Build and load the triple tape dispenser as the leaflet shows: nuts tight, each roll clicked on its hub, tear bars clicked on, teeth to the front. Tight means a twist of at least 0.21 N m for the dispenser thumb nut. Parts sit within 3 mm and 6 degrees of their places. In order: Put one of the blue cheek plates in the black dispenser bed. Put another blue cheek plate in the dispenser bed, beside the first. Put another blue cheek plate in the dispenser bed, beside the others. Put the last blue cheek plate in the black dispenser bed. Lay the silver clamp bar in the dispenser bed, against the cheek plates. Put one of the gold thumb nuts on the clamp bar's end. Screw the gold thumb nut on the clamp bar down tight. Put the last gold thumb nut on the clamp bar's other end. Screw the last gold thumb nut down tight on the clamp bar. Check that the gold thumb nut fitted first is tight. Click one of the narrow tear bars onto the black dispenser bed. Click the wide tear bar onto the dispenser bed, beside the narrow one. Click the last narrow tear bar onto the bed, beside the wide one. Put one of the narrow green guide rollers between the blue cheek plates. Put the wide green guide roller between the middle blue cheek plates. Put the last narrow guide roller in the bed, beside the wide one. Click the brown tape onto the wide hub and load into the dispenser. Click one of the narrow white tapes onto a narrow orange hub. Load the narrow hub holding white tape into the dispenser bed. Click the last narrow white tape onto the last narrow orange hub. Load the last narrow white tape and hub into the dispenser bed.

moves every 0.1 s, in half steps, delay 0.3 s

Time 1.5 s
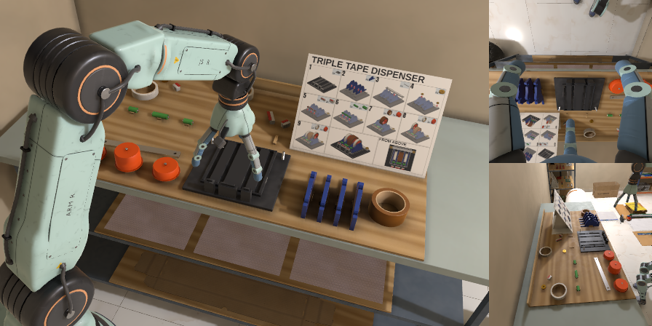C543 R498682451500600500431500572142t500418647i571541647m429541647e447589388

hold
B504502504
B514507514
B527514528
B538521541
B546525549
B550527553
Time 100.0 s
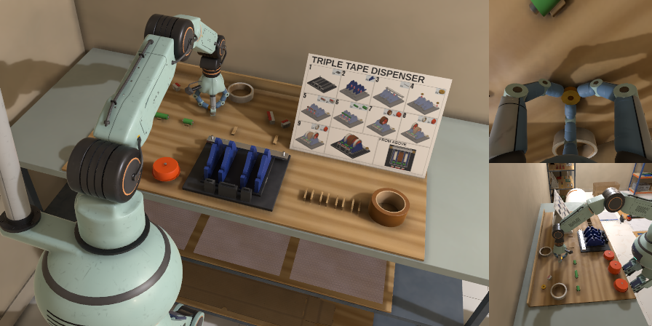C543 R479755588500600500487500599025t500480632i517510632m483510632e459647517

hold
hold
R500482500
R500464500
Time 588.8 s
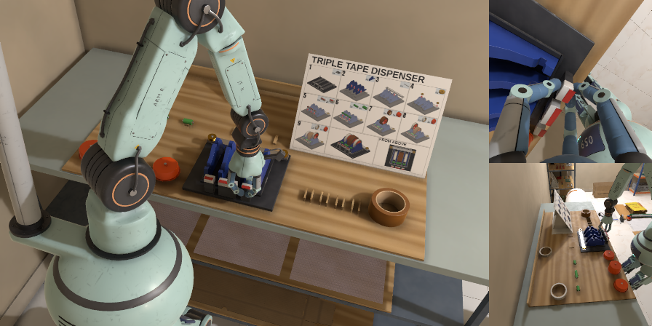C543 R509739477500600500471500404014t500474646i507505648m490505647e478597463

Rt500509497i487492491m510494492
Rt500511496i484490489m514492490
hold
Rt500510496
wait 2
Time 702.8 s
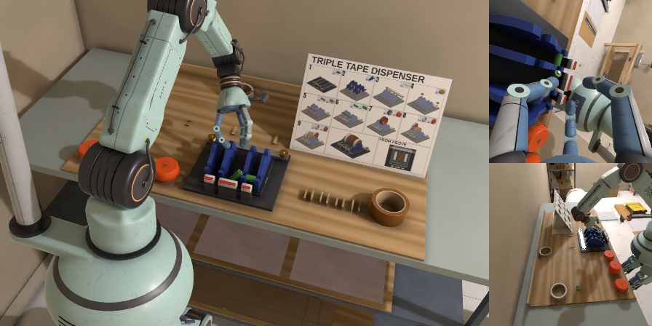C543 R503719503515566427460436434044t500470647i526515647m474515647e468615494

R498520489499498502500
R499510496
hold
R500500500
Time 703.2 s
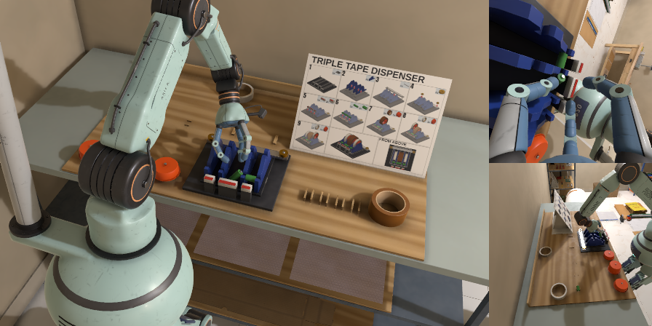C543 R502727498515566427462436434044t500470647i526515647m474515647e470618496

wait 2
R501502498
R499506496499498502500
R499508496
R501506498499498502500
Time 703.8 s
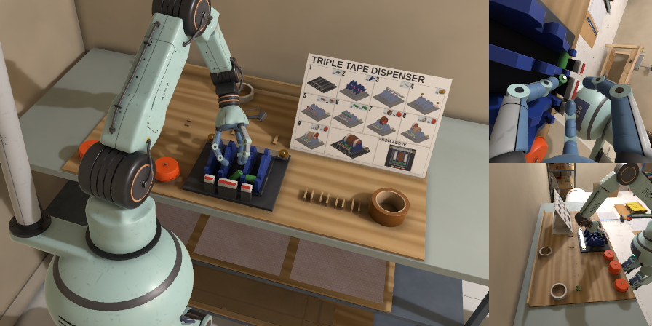C543 R502729497515566427462435434044t500470647i526515647m474515647e470618496

R501506496
R501506496499498502500
R499506496
R499506496
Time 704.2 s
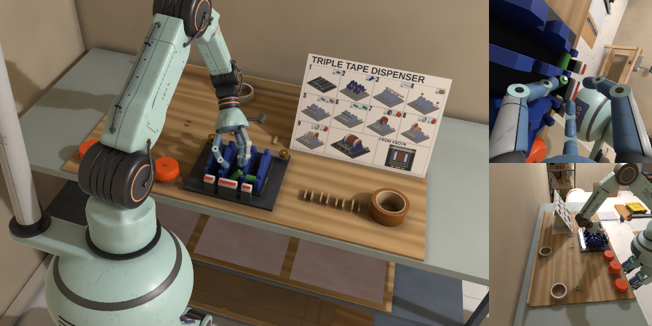C543 R502730496515566426464434434044t500470647i526515647m474515647e470619497

R499508496501498503500
R499508496
R499508496
R499508496
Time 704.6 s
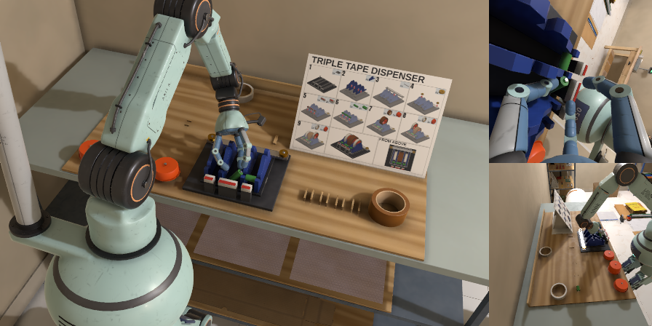C543 R502732495516566427465434433044t500470647i526515647m474515647e470619497

R499506496
R501506496
R501504498
hold
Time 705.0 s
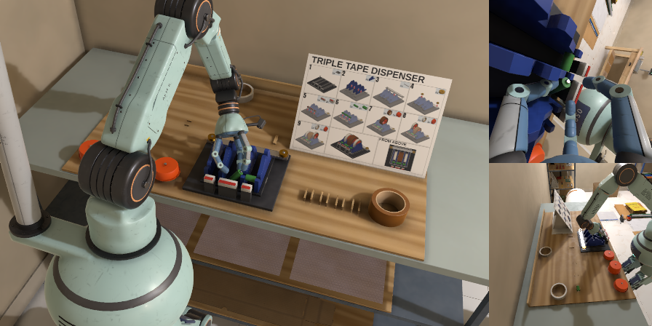C543 R502734495515566427466434433044t500470647i526515647m474515647e471620497

hold
R500502500
R501504498
R501504498
R501504498
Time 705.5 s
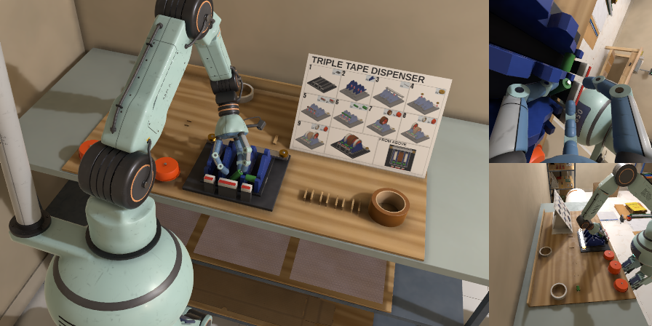C543 R502734494515566427466434433044t500470647i526515647m474515647e471620497

R501504498
R499504496
R499504496498498499500
R501504498
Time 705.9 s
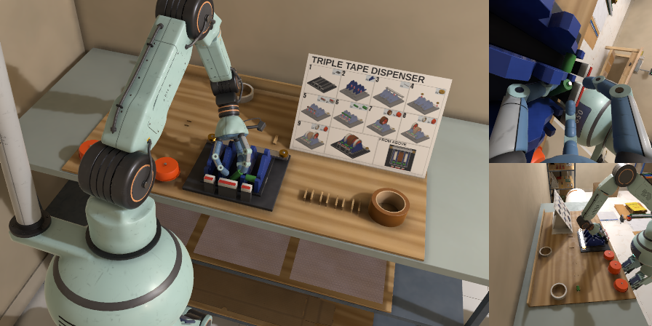C543 R502735494515566427466434433044t500470647i526515647m474515647e471621498

R500504500
R498504499
R499506497
hold
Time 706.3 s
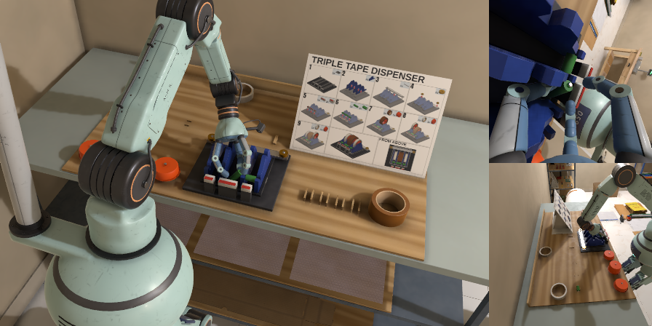C543 R502736493516566426467433433044t500470647i526515647m474515647e471621498

R501504498
R500502500
hold
hold
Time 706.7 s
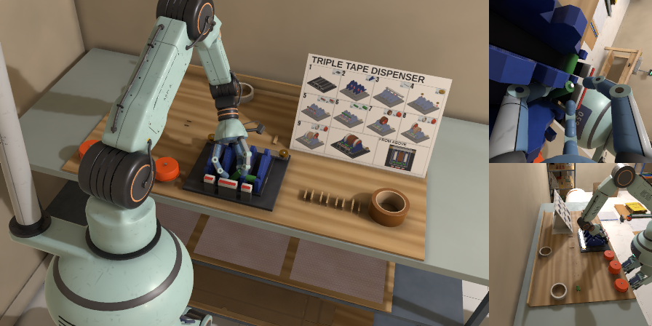C543 R502737493516566426467434433044t500470647i526515647m474515647e472622498

hold
Rt500506500i495497500m504497500
hold
Rt500506500m505497500
Rt500506500i495497500m505498500
Rt500506500i495497500m505498500
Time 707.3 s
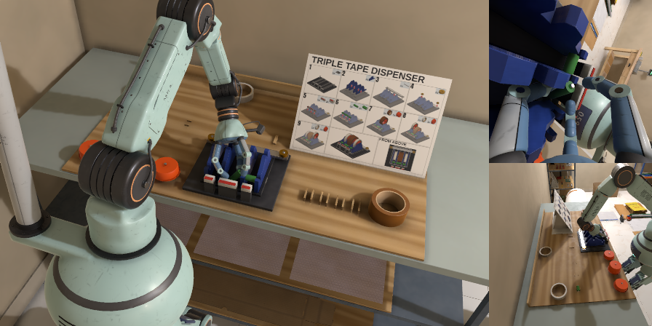C543 R502737493516566426467434433040t500473647i525514647m476514647e472622499

Rt500506500i495497500m505498500
Rt500506500i495497500m505497500
Rt500506500i495497500m505497500
Rt500506500i495497500m505497500
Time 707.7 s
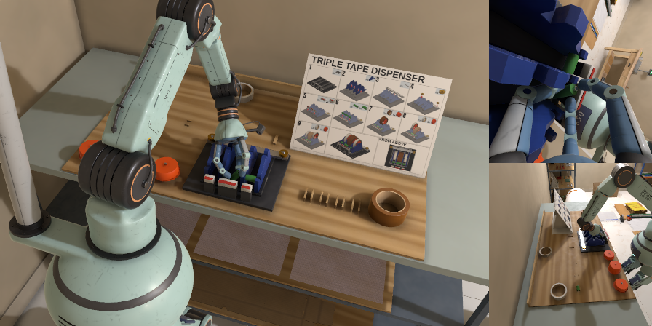C543 R502737493516566426467434433027t500480647i519511647m481511647e472622499

Rt500503498i496498498m503498498
Rt500506496i492495495m507495495
Rt500508495i489493493m510493493
Rm510494495
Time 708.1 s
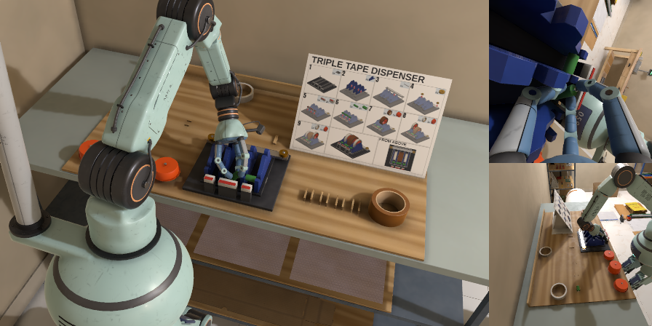C543 R502737493516566426467434433020t500484648i516509648m484510648e472622499

Ri492495496
Rm509494496
hold
hold
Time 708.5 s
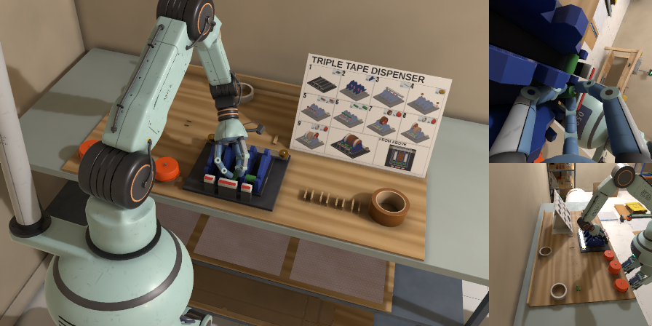C543 R502737493516566426467434433017t500485646i514508646m485509646e472622499

R500498500
R501494503
R501492503m508493495
R501492503
R499492504
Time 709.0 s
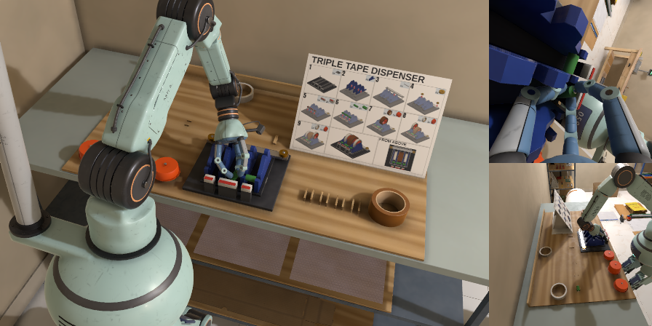C543 R502737493516566426467434433017t500485646i514508646m485509646e472622498

R499492504
R501492503
R501492503
R501492504t500507497i494496497m507493496
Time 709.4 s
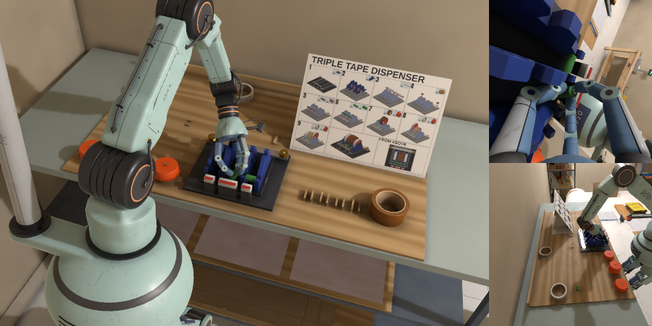C543 R502735493516566426467434433017t500484646i514508646m485509646e471621498

R501490504t500505497i496497498m505494497
R499492502
Rt500506497
hold
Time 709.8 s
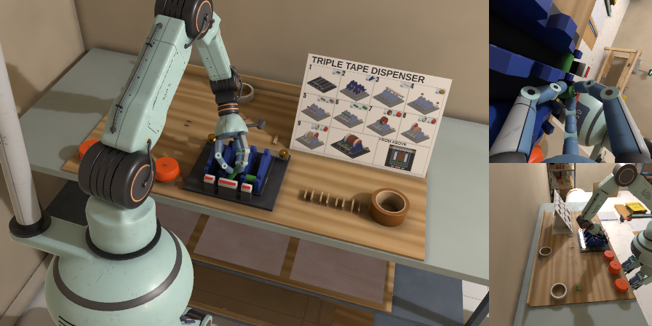C543 R502733494516566427467434433017t500484646i514508646m485509646e471620497

hold
R501490504500502500500
R502476511501504498500
R502464518502504494500
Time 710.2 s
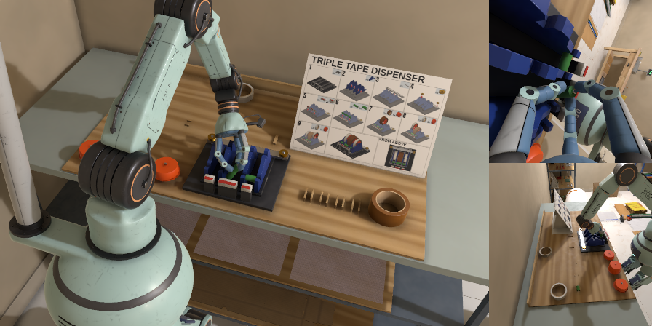C543 R502732494516566426467434433017t500484646i514508646m485508646e471620497

R499458521502506494500
R497460520500506494500
R498464518500506494500i497497499
R495468520506510496500
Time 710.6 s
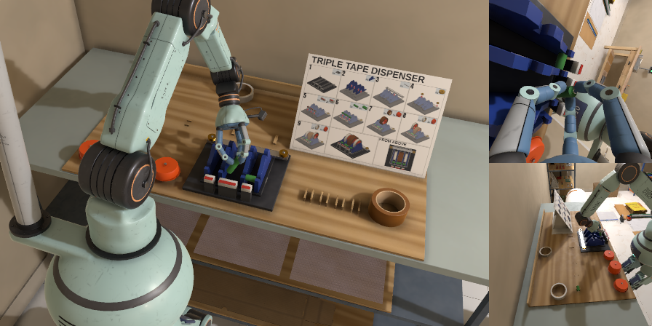C543 R502727497516566427463435433017t500484646i514508646m485508646e470617496

R493474521510514497500
R492476523513518500500
R488478523516520503500
R483482524520522505500
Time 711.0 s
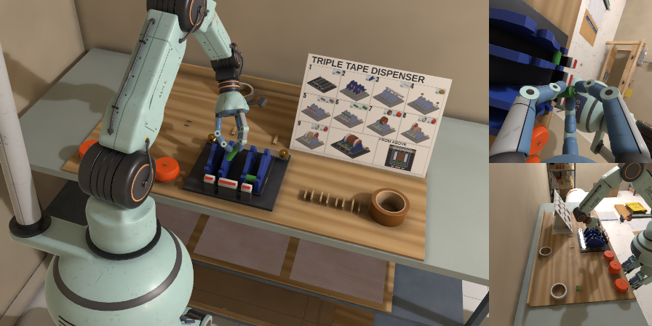C543 R501719502514568428456439434018t500484646i514508646m485508646e468614493

R481486525520522503500
R481490525520522503500
R483492524520522505500
R484494522520522505500
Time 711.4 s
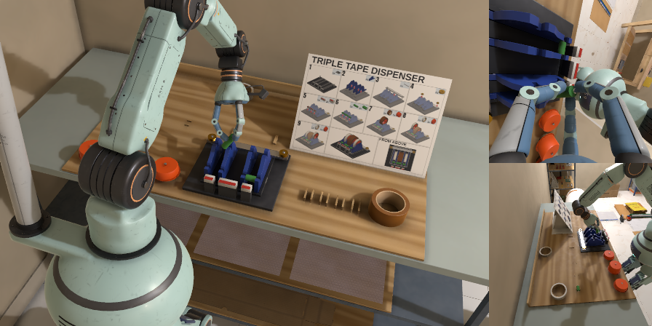C543 R498715507502577436447446434018t500484646i514508646m485508646e468610490

R483492524520522503500
R482492521520522503500
R482492521520522505500
R482494521520522505500
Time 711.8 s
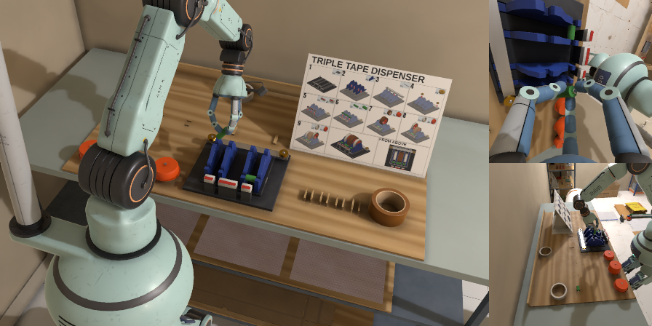C543 R493714513490585449438455436018t500484646i514508646m485508646e468607486

R485494520518522504500
R484496522520522503500
R484498522520522503500
R482496521518522502500
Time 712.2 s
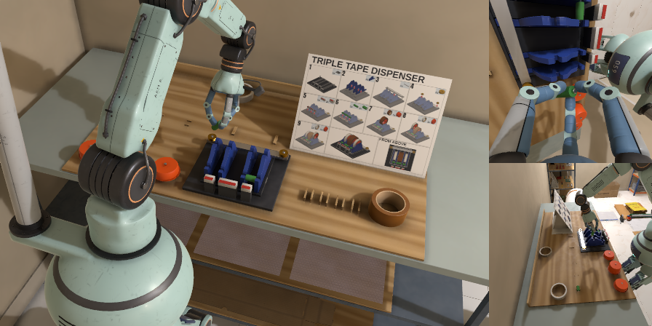C543 R489712518481591464428462441018t500484646i514508646m485508646e467603481

R482498521516524501500
R481500523511526498500
R481500523506528496500i498497499m506495497
R481500523504528495500
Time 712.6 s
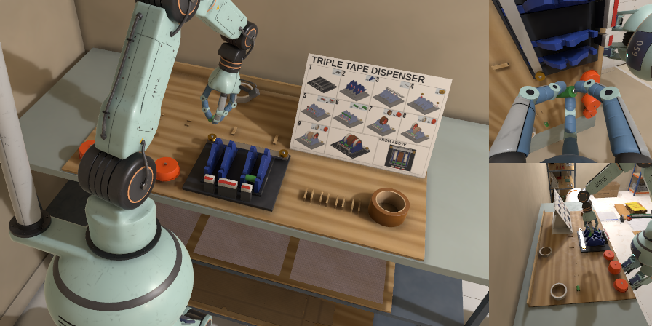C543 R485712523475595481420469449017t500484646i514508646m485508646e466600477

R484502522504528493500
R482502521504528493500
R480502523503528492500
R480504521503528492500
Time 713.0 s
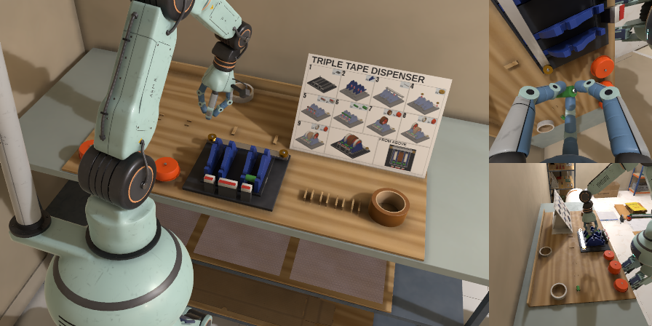C543 R481712529475596491410474466018t500484646i514508646m485508646e464598476

R482504521504528493500
R482502521504528495500
R482502521504528495500
R482504521504528493500
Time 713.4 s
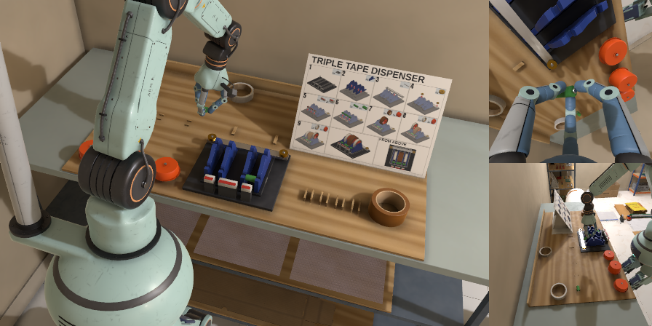C543 R477713534480598498403480486018t500484646i515508646m485509646e461597475

R481504523504528493500
R481504523504528493500
R484504522504528493500
R482504521504528493500
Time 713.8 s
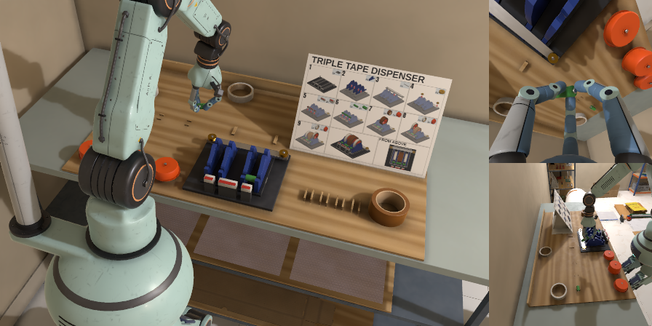C543 R473714539485599504401485507018t500484646i515508646m485509646e458596475

R482506521503528492500
R482506521502528494500
R482504521504528495500
R482504521504528493500
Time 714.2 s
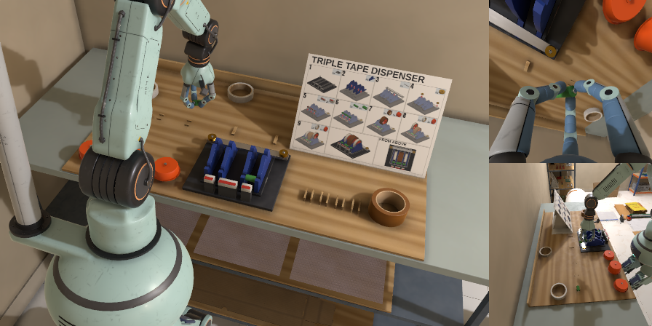C543 R469715544492599510404489528018t500484646i515508646m485509646e456596475

R483504519504528493500
R484506522504528493500
R484506522503530492500
R483508519503528492500
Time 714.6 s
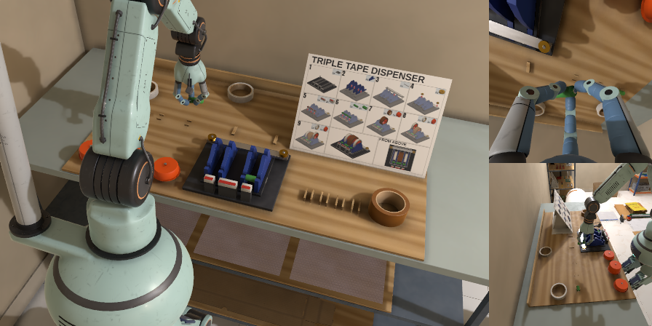C543 R466716549499599513412493547018t500484646i515508646m485509646e453596477

R483510519503528492500
R483510519503528492500
R483510519503528492500
R483510518503528492500
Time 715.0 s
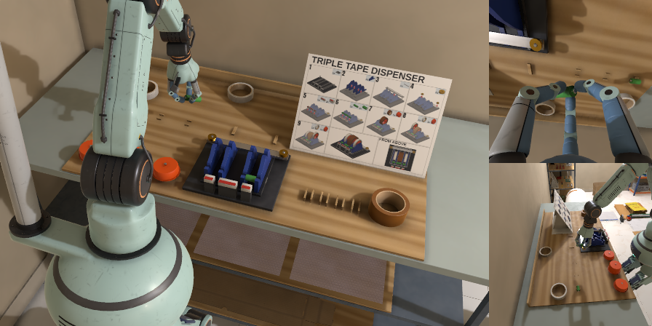C543 R462718554508599514424496565017t500484646i515507646m485509646e450598480

R483512519503528492500
R485512520503528492500
R485512518503530492500
R483512518503528491500
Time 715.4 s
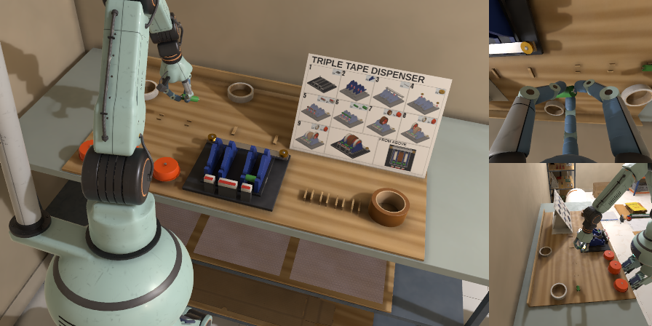C543 R459720558516598513439499580017t500484646i515507646m485509646e447600484

R483514518503528491500
R483514519503528492500
R483514519503528492500
R482516521503528492500
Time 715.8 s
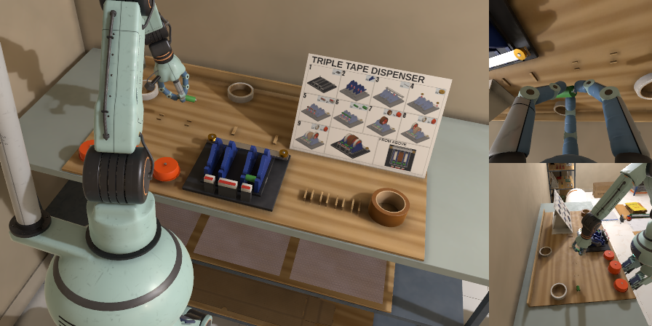C543 R455723562525596511458501591017t500484646i515507646m485509646e444604489

R482518521503528492500
R485520520501528492500
R488522517501528492500
R489524513503526492500
